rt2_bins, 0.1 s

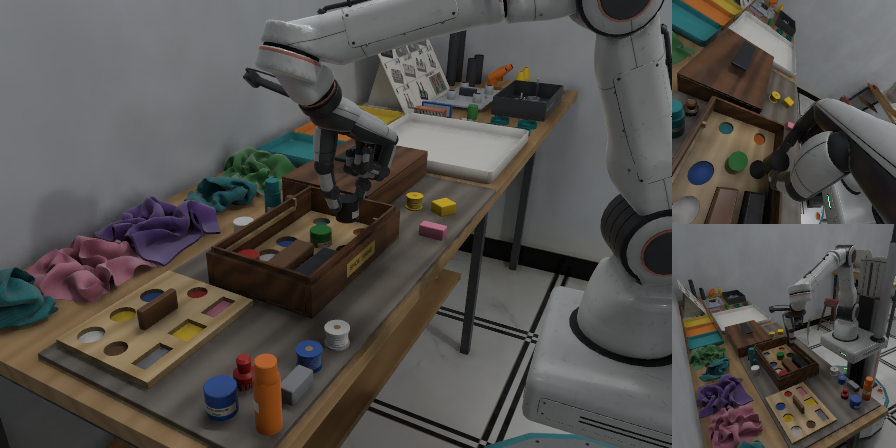R 527 55 132, 0 1 -100, -36 -93 -1, 20, tips 21 38 176, 22 94 178, 9 64 89, -14 61 80, -32 59 73. Camera 150 904 536, 38 -81 -44, -90 -43 1

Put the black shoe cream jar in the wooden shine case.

0 128 128 120 128 128 128 247 128 128 128 128 128 128 128 128 128 128 128 128 128 128 128
